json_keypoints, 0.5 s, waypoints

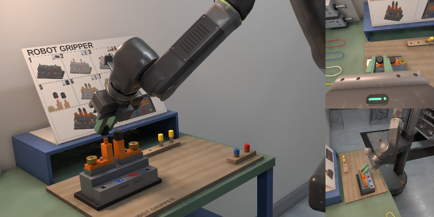R 600 335 1043, 64 -16 -76, -24 -97 0, 20. Base. Camera -28 998 1308, 55 -80 -25, -83 -55 -6
{"arm": {"points": [523.6, 354.3, 1133.9, 604.7, 354.3, 1043.3, 595.1, 315.8, 1043.3]}, "base": [0.0, 0.0, 0.000]}

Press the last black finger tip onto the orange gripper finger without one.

{"arm": {"points": [522.6, 353.4, 1127.7, 601.3, 343.8, 1037.1, 596.4, 324.4, 1037.1]}}
